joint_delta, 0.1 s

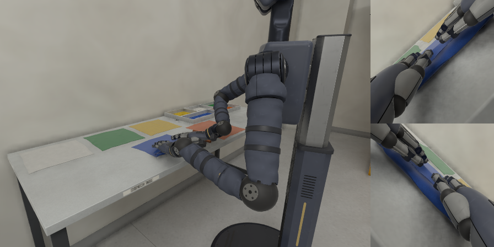R joints 58 21 -117 117 -14 -96 111, 415 -18 774, 40 4 -91, 91 7 41, 30, tips 55 104 75, 27 143 97, 4 154 102, -18 145 97, -40 123 85. L joints -8 29 -19 117 36 -37 -15, 451 118 775, 32 -25 -91, -72 56 -41, 30, tips 56 -104 75, 27 -143 97, 4 -153 102, -18 -145 97, -40 -122 85. Torso joints 681. Base. Camera 31 875 1211, 39 -87 -29, -91 -41 0

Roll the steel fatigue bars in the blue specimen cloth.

R500499503513501488495500t500500499i500500500m500500500r500500500l500500500 L492503505514497493506501t500499500i500500500m500500500r500500500l500500500
